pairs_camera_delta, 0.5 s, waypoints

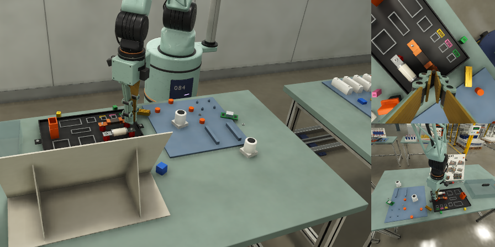R -199 -25 1366, -10 83 56, 41 -48 78, 9. Base. Camera 1617, 10 -82 -56

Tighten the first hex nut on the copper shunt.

position x=-1 y=-7 z=+10 rotation rx=+4.7 ry=-39.3 rz=-26.3 grip=+15 | base forward=+0 left=+0 turn_left=+0.0
